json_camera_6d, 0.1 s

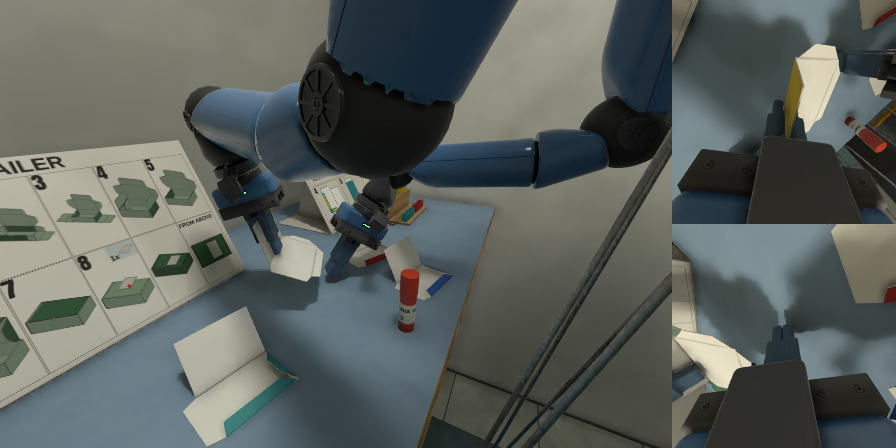R -6 85 601, -51 84 17, 82 42 38, 0. L -110 38 525, 29 87 39, 96 -25 -15, 4. Base. Camera 321, -2 -94 -35
{"right": {"position": [-0.006, 0.085, 0.601], "rotation": [-0.246, -0.337, 0.909, 0.822, 0.423, 0.380], "gripper": 0.000}, "left": {"position": [-0.110, 0.038, 0.525], "rotation": [0.033, -0.420, 0.907, 0.956, -0.251, -0.152], "gripper": 0.004}, "base": [0.000, 0.000, 0.000]}

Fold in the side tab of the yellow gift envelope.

{"right": {"position": [-0.006, 0.085, 0.601], "rotation": [-0.247, -0.338, 0.908, 0.822, 0.423, 0.382], "gripper": 0.005}, "left": {"position": [-0.121, 0.055, 0.543], "rotation": [-0.196, -0.362, 0.911, 0.906, -0.421, 0.027], "gripper": 0.000}, "base": [0.000, 0.000, 0.000]}
